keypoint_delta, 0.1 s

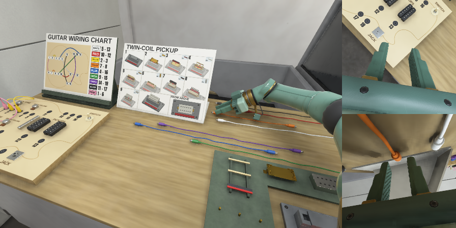R 212 401 627, -78 57 26, -32 0 -95, 25. L -394 159 280, -20 77 61, 95 0 32, 32. Base. Head -35 34. Camera 424, 0 56 83, 100 0 0

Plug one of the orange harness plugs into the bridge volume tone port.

R500508502499499497500499497 L500500500 B500500500
